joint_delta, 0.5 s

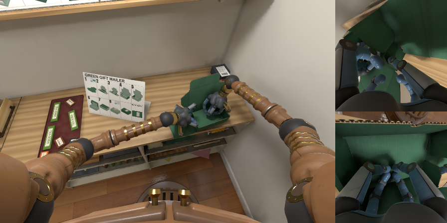R joints 50 54 -91 68 76 -80 -46, 675 -284 23, -18 29 -94, 45 87 19, 15, tips 0 -16 177, 18 0 178, 0 19 178, -15 -2 177. L joints 43 36 -106 99 13 -42 26, 627 -142 67, 51 -56 -65, -42 50 -76, 15, tips 0 0 179, 34 0 132, 0 -34 132, -34 0 132. Torso joints 542. Base. Head 1 57. Camera 103 2 923, 54 1 -84, 2 -100 0

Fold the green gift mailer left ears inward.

R491494497481499504491527t500474510i500500500m500500500r468501511 L451432581440418539535499t500499499i500500500m500500500r500500500 T499 B500500500
